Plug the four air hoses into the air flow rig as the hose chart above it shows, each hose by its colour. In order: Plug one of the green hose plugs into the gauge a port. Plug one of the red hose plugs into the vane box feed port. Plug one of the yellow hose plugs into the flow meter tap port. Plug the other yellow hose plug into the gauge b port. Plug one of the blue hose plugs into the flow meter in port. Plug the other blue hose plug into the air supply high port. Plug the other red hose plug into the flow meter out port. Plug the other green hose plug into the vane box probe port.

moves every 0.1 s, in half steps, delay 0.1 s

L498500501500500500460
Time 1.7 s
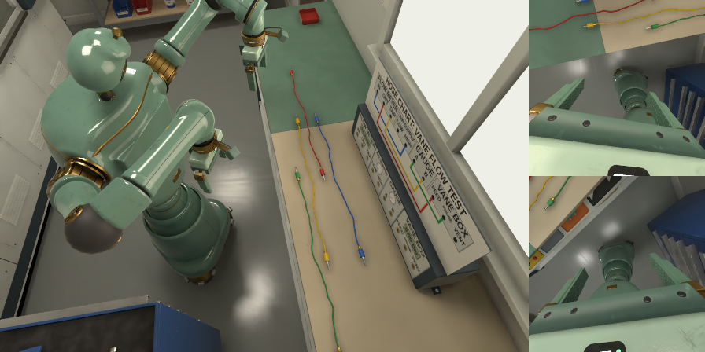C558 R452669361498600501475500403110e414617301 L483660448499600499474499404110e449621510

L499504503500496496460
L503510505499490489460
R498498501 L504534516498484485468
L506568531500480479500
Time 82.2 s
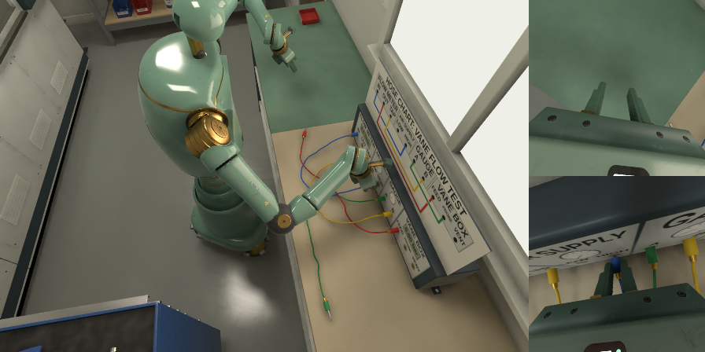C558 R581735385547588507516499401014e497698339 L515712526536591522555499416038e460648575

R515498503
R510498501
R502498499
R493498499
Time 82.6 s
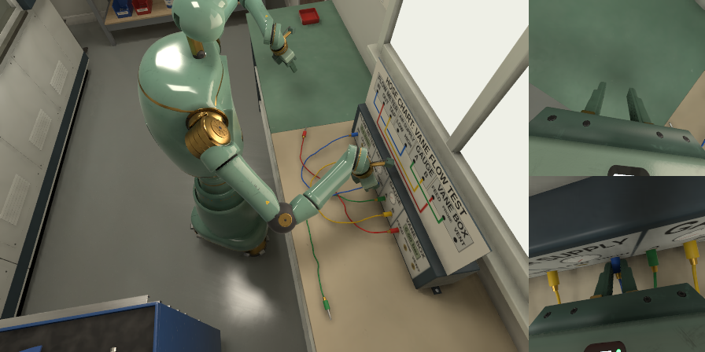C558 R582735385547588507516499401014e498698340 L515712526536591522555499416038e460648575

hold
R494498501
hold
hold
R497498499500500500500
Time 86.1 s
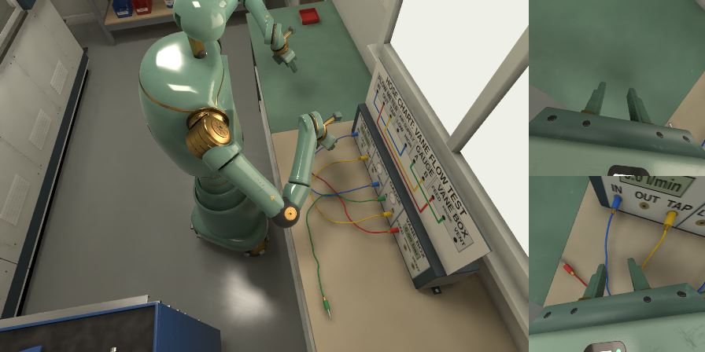C558 R543725428536588533569499428038e500701345 L516712526536591522555499417038e460648575

R436516582500464500500
R442520576501464502500
R450526570501464502500
R459526562500466500500
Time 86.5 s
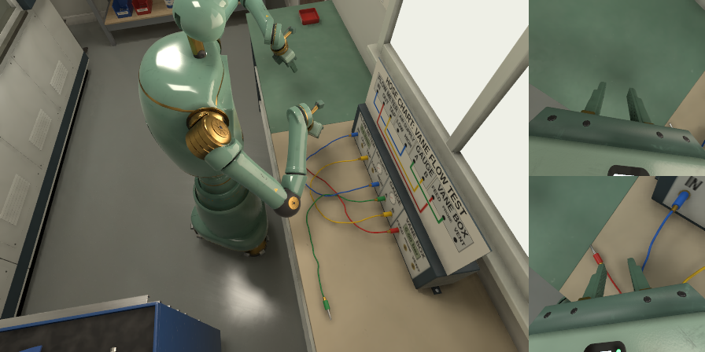C558 R530729446526588541585499448038e502707356 L516712526536591522555499416038e460648575

R471524546500470500500
R481522531500474500500
R490522519500484500500
R495522512
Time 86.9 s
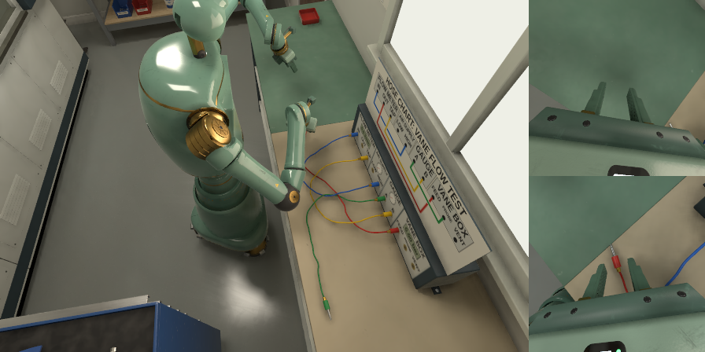C558 R525735455516588545595499468038e501711364 L516712526536591522555499416038e460648575

R498516505
hold
hold
R502500499
hold
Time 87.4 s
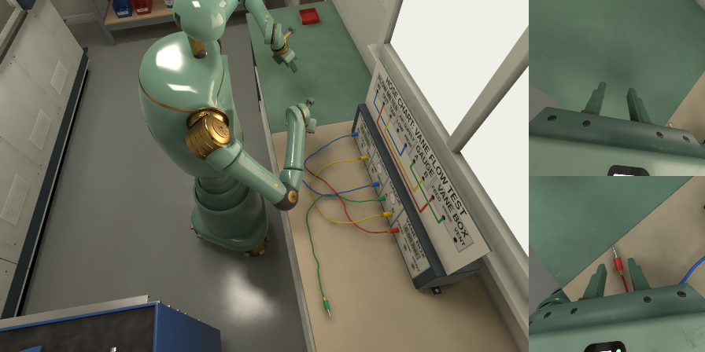C558 R525737456516588545595499468038e500712364 L516712526536591522555499416038e460648575

R500504500500498500500
R502524503500490500500
R503542505502486499500
R502540503502490499500
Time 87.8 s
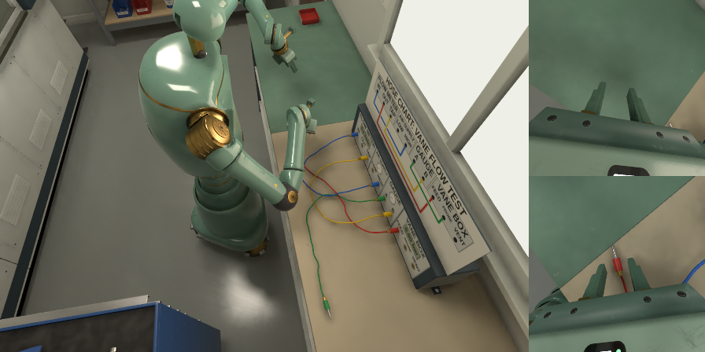C558 R526741457514588546596499472038e499713364 L516712526536591522555499416038e460648575

R498528501e485514502
R498512501500498500500e490510503
hold
hold
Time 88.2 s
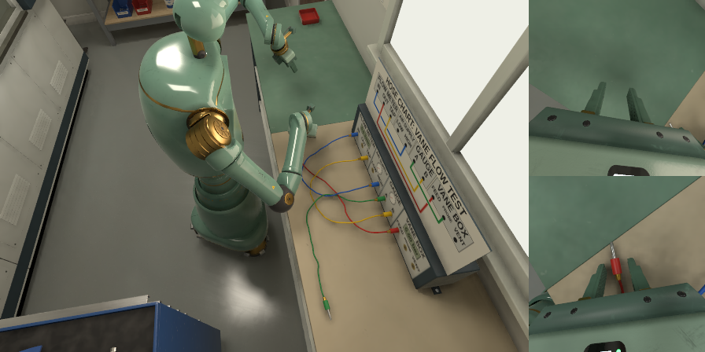C558 R526746457513588547597499476038e497715364 L516712526536591522555499416038e460648575

R500502500500500500462
hold
hold
hold
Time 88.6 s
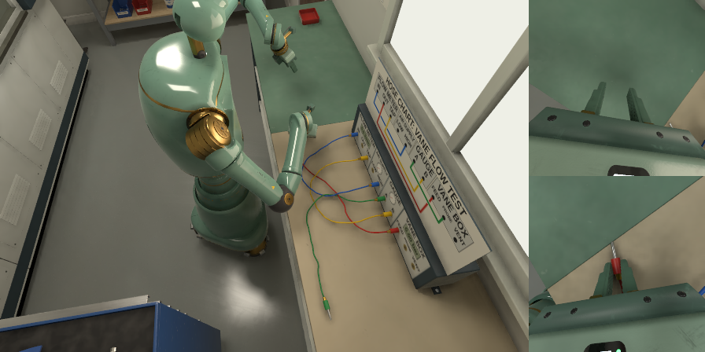C558 R525746457512588547597499476015e497715364 L516712526536591522555499416038e460648575

R502498499500502500500
R505482497500508500500
R509466492500514500500
R515460487500524500500
R522462483500534500500
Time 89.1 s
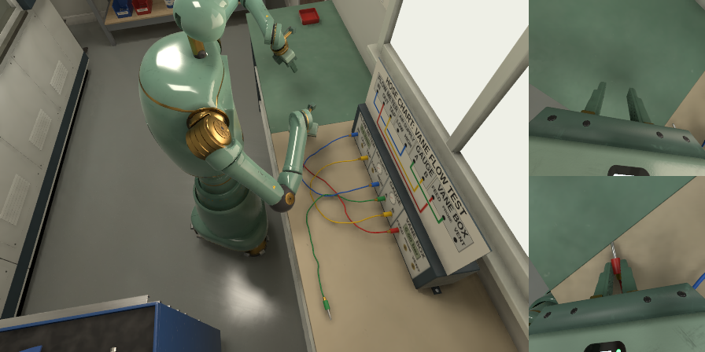C558 R527743456515588546596499471014e498714364 L516712526536591522555499416038e460648575

R530464476500538500500
R533470470500538500500
R538476465500538500500
R541480463500540500500
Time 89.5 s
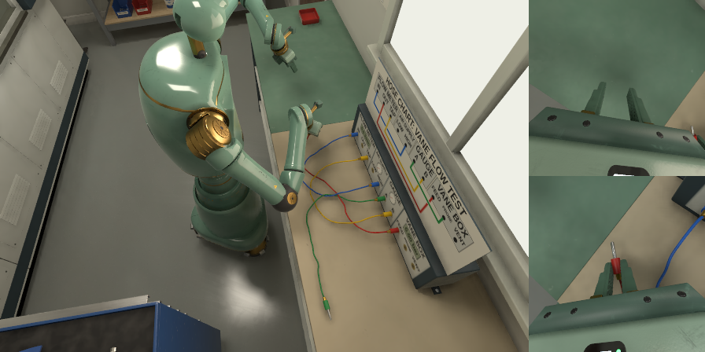C558 R532735451526588541585500447014e500712363 L516712526536591522555499416038e460648575

R546484463500540500500
R549488461499538498500
R551492460497538499500
R550496458498540501500
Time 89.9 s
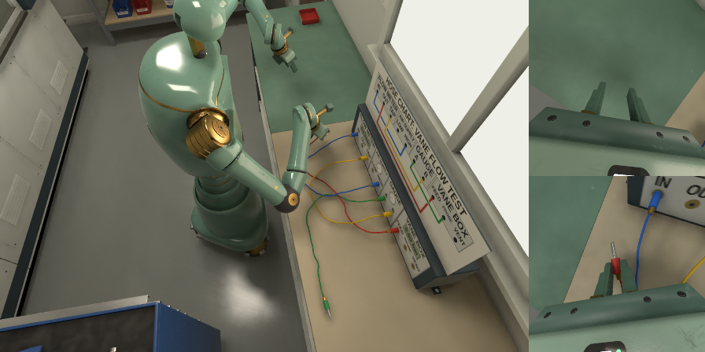C558 R542732443537587532566500425014e501710361 L516712526536591522555499416038e460648575

R549498461500540500500
R550500463499538498500
R547504465499538498500
R544506468500538500500
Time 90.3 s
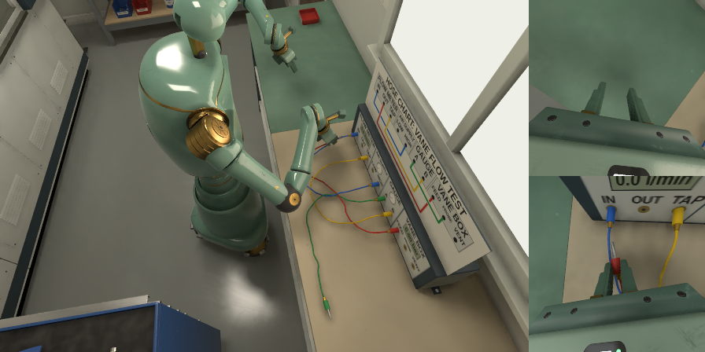C558 R552732434544588519541499409014e503708361 L516712526536591522555499416038e460648575

R538508474500532500500
R533510481499526498500
R529512491499514498500
R527512494
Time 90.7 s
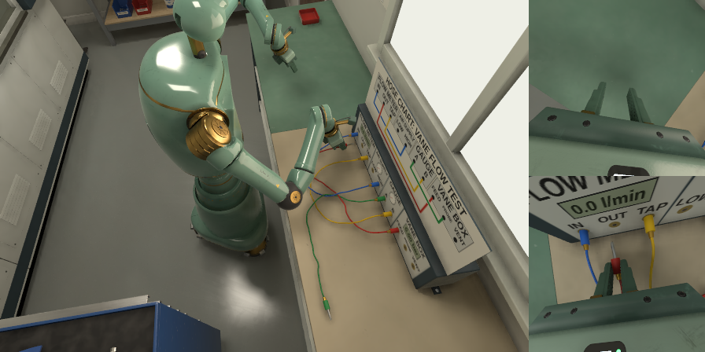C558 R561734429547588508518499402014e504708364 L516712526536591522555499416038e460648575

R517510497
R506504499502500499500
hold
hold
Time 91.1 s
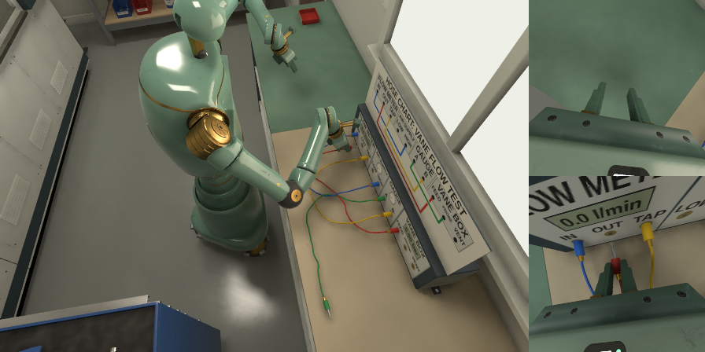C558 R565736428548588507516499401014e504708365 L516712526536591522555499416038e460648575

R512500500
R523500501
R527498503
R525498504
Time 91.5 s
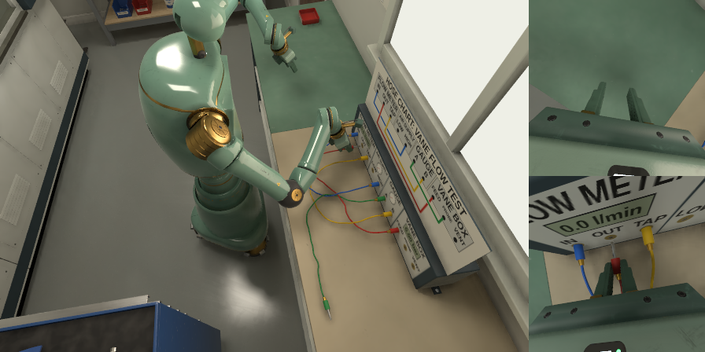C558 R567736428548588507516499401014e505707365 L516712526536591522555499416038e460648575

R527498503
R536502503
R533502502
R533502502
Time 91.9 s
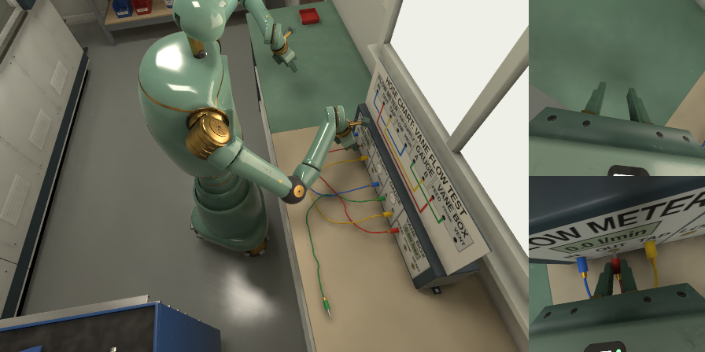C558 R573736429548588508516500401014e508705368 L516712526536591522555499416038e460648575

R533502502
R526502501
R521502500
R518502499
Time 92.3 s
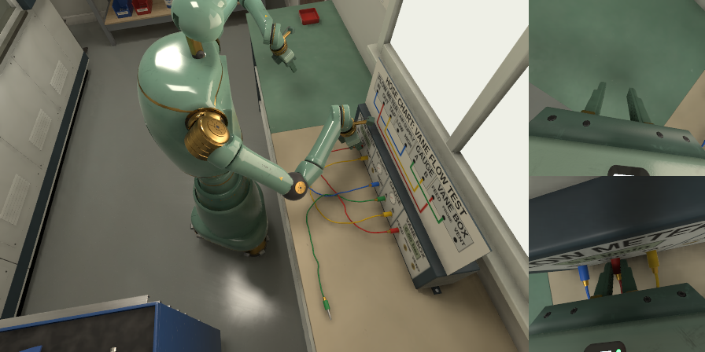C558 R576736429546588507517499401014e509704370 L515712525536591522555499416038e460648575

R508502498
R503502496
R501502497
R501502497
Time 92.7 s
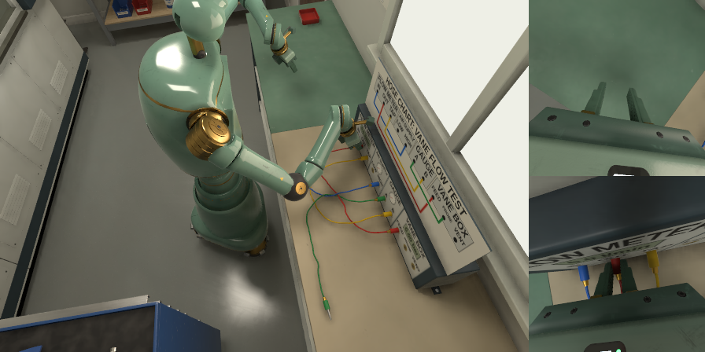C558 R576736430547588507517500401014e509705369 L516712526536591522555499417038e460648575

hold
hold
R499502498
R496502497
hold
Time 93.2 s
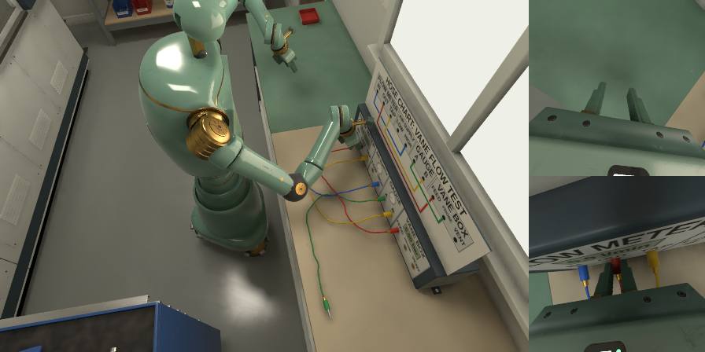C558 R576736430548588508517500401014e508705369 L516712526536591522555499417038e460648575

hold
hold
R499498498500500500500
hold
hold
hold
R499498498500500500500
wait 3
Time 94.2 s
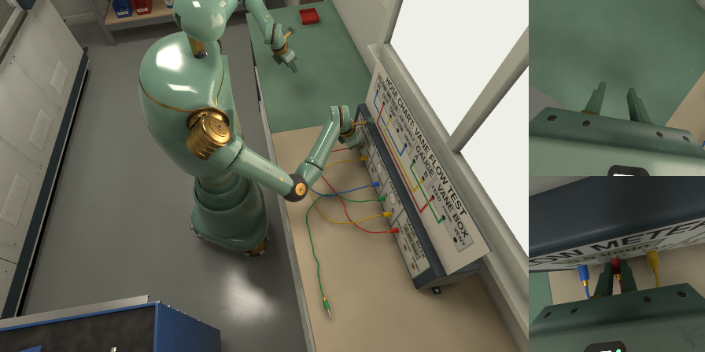C558 R576736429548588508517500401014e508705369 L516712526536591522555499416038e460648575

R499498498500500500524
hold
R498500501
hold
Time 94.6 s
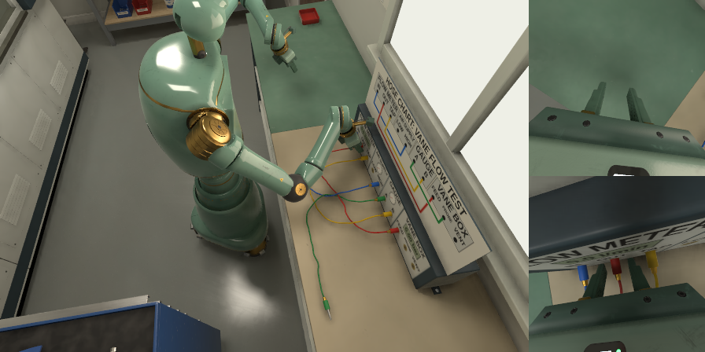C558 R576735429548588508517500401038e508705369 L516712526536591522555499416038e460648575

R495498498
R476486486497502499500
R457476469
R445468444500504500500
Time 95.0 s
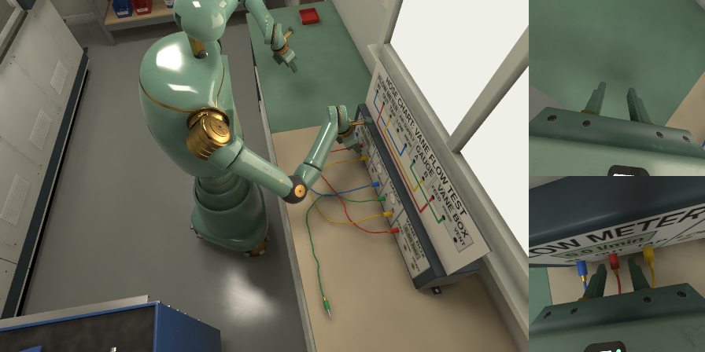C558 R572734428548587507516499401038e507705367 L516712526536591522555499416038e460648575

R441468421501508502500
R444474405500518500500
R449480398498528501500
R454484393498532501500
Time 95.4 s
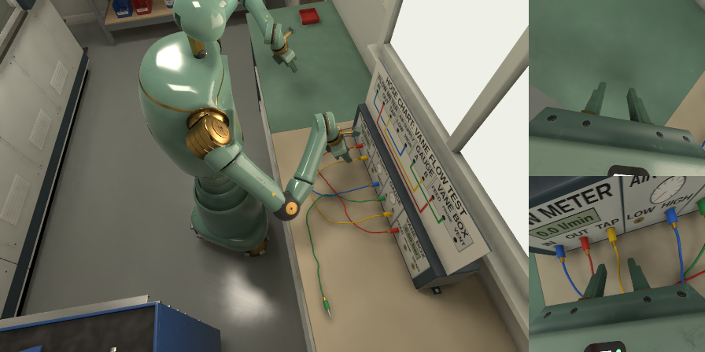C558 R560728411549587503507500400038e501706353 L516712526536591522555499416038e460648575

R457488391498532501500
R459492390499530503500
R462494388499528503500
R463494385498526501500
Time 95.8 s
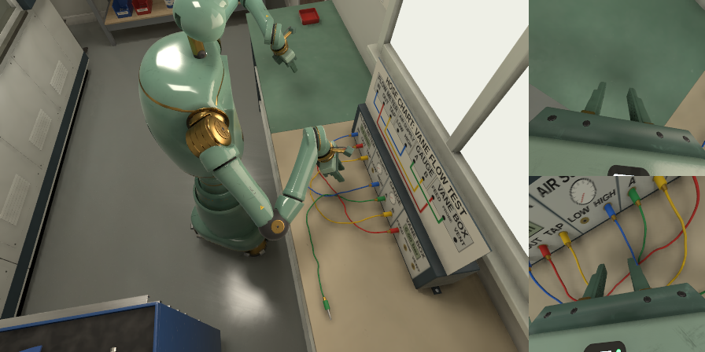C558 R551725388548588492485500401038e492701336 L516712526536591522555499416038e460648575

R465494384500526500500
R465496384500526500500
R465498384498526501500
R466498386498524501500
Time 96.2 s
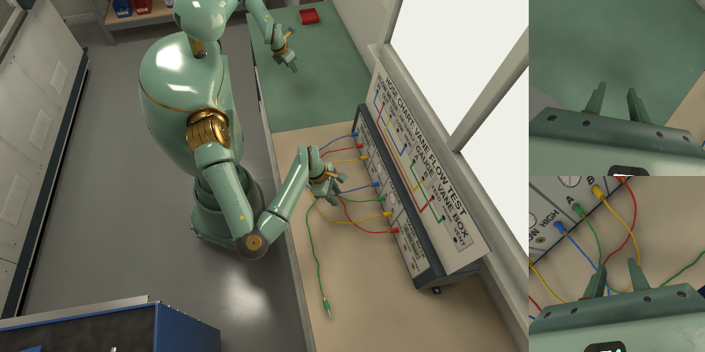C558 R543725364546587484467500406038e477688318 L516712526536591522555499416038e460648575

R469498389500524500500
R471498392501522502500e470296476
R472498394499522503500e482308501
R472496389500522500500
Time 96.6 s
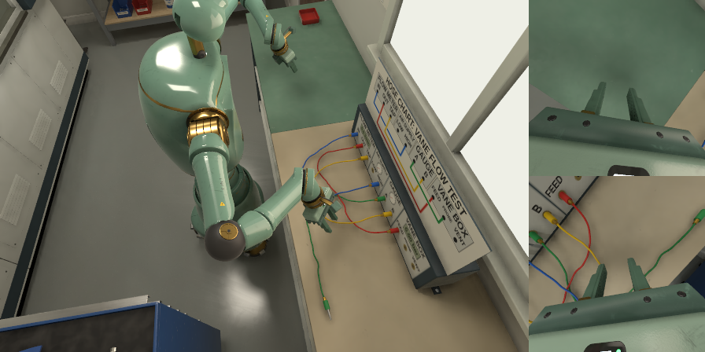C558 R537725340542587476451499413038e467654307 L516712526536591522555499416038e460648575

R473500387500524500500
R475500386500524500500
R475502386500524500500
R477504386500524500500
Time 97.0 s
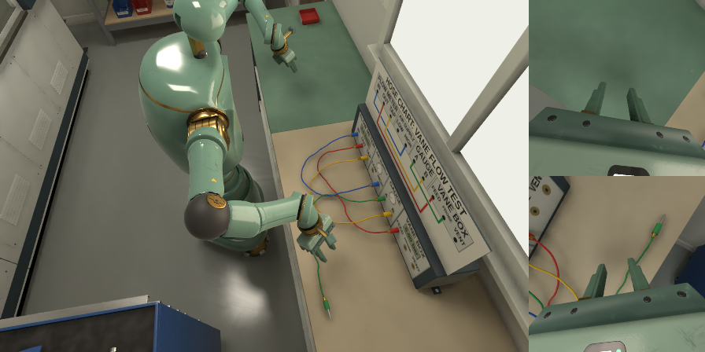C558 R530725313537587468435500424038e461628311 L516712526536591522555499416038e460648575

R478504388500526500500
R480506387499526503500
R483508388498526501500
R484512390500528500500
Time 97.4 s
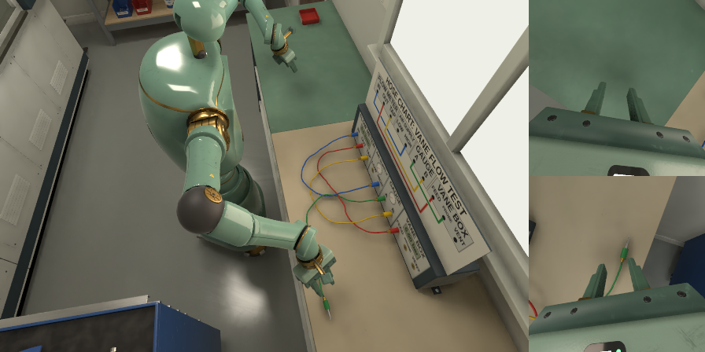C558 R526726292530588463423499436038e460625312 L516712526536591522555499416038e460648575

R486512389500530500500
R490514389498532501500
R497516389498536501500
R505520399500538500500
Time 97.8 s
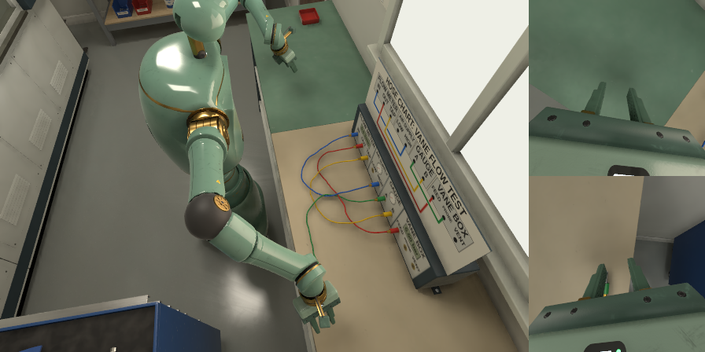C558 R524729268521588457411499455038e462630311 L516712526536591522555499416038e460648575

R512522411499536498500
R519524432497530499500
R522524453498524501500
R525522475500516500500
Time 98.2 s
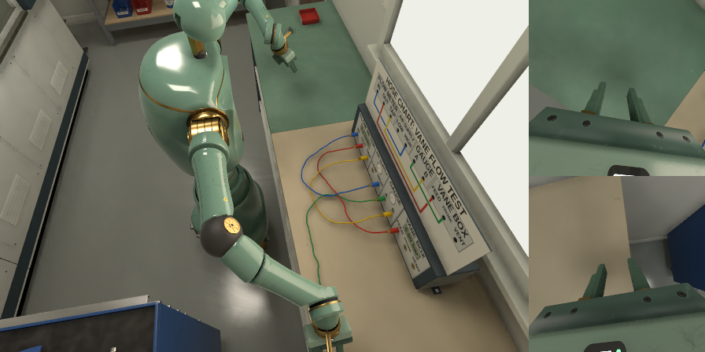C558 R527734251510588453403499478038e466648307 L516712526536591522555499416038e460648575

R525518488
R519510496
R510504501
hold
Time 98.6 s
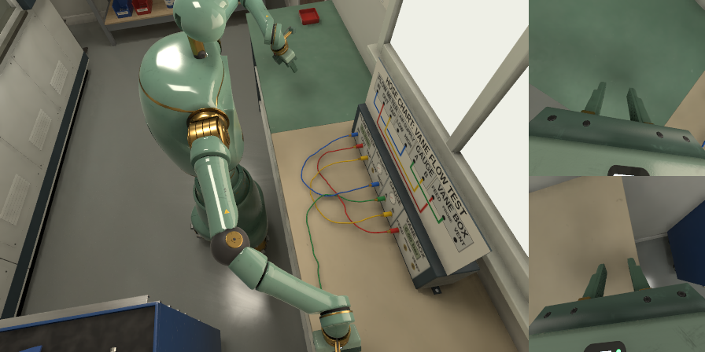C558 R531737248508588453402499483038e468664308 L516712526536591522555499416038e460648575

hold
hold
R499480510
R498460524500498500500
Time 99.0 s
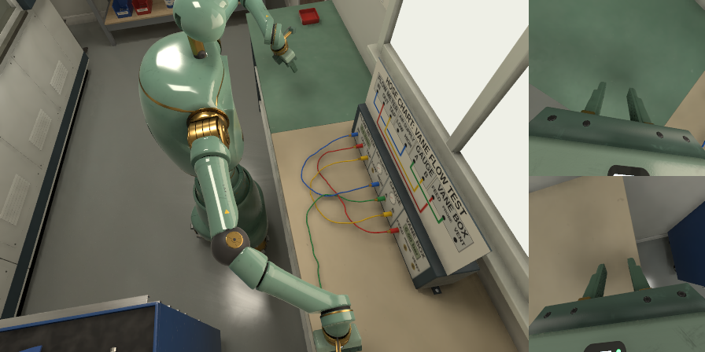C558 R531737249508588453402499483038e468665308 L516712526536591522555499416038e460648575

R494452551
R489460578500498500500
R484474594501498502500
R482490598
